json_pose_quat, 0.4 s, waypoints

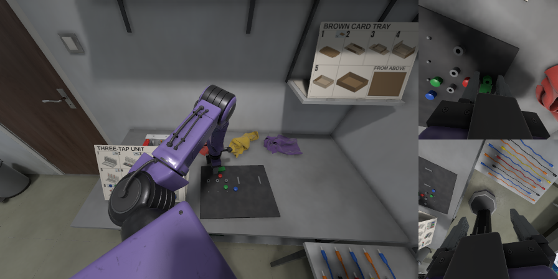R 392 -161 492, 0 0 -100, 0 -100 0, 94. L 423 447 34, 0 -1 -100, 42 91 -1, 39. Base. Head 53 45. Camera 99 66 783, 42 56 -71, 80 -60 0
{"right": {"position": [0.392, -0.161, 0.492], "rotation": [0.001, -1.000, -0.001, -0.001], "gripper": 0.094}, "left": {"position": [0.423, 0.447, 0.034], "rotation": [0.001, -0.217, -0.976, 0.003], "gripper": 0.039}, "base": [0.000, 0.000, 0.000], "head": [0.928, 0.791]}

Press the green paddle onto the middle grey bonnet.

{"left": {"position": [0.424, 0.446, 0.025], "rotation": [-0.001, -0.217, -0.976, 0.002]}}
